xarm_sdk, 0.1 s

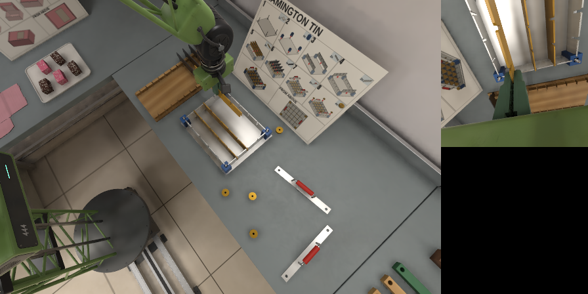R 880 -10 970, 0 1 -100, -100 -10 0, 2. Base. Camera 707 -361 1556, 12 30 -95, 83 -56 -7
arm.set_servo_cartesian([879.8, -9.7, 969.6, -179.9, 0.4, -84.4])
arm.set_gripper_position(18)
base.move(0.0, 0.0, 0.0)

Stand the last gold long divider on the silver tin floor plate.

arm.set_servo_cartesian([887.2, -56.9, 967.4, -179.9, 0.2, -84.4])
arm.set_gripper_position(0)
base.move(0.0, -0.1, 0.0)
